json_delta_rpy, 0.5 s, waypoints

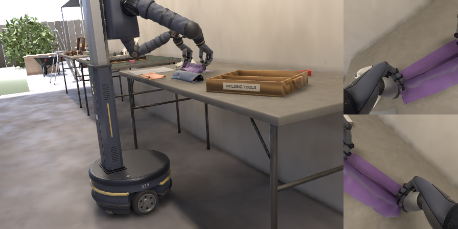R 533 -131 853, -16 5 -98, 98 8 -16, 0, tips 16 42 123, 20 57 126, 4 57 126, -12 51 122, -28 52 109. L 526 74 854, -15 -8 -99, -98 -8 16, 0, tips 17 -44 122, 21 -58 125, 4 -56 124, -12 -53 122, -27 -55 109. Base. Camera -622 -1959 1086, 43 87 -25, 89 -46 -8

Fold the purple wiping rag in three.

{"right": {"position": {"x": 27.6, "y": 2.5, "z": -20.7}, "rotation": {"roll": -0.4, "pitch": 5.0, "yaw": 0.0}, "thumb": {"thumb_x": 1.2, "thumb_y": 13.4, "thumb_z": -5.2}, "index": {"index_x": -0.5, "index_y": -10.7, "index_z": -3.9}, "middle": {"middle_x": 0.2, "middle_y": -5.4, "middle_z": -2.3}, "ring": {"ring_x": 0.0, "ring_y": 0.8, "ring_z": 0.0}, "little": {"little_x": 0.2, "little_y": 0.9, "little_z": 0.0}}, "left": {"position": {"x": 29.8, "y": 1.2, "z": -21.0}, "rotation": {"roll": -0.6, "pitch": 5.2, "yaw": -0.1}, "thumb": {"thumb_x": -0.2, "thumb_y": -8.6, "thumb_z": -3.4}, "index": {"index_x": -0.5, "index_y": 8.2, "index_z": -3.1}, "middle": {"middle_x": 0.1, "middle_y": 1.0, "middle_z": -0.2}, "ring": {"ring_x": 0.0, "ring_y": 0.1, "ring_z": 0.0}, "little": {"little_x": 0.1, "little_y": -1.8, "little_z": 0.0}}, "base": {"forward": 0.3, "left": 0.0, "turn_left": 0.0}}
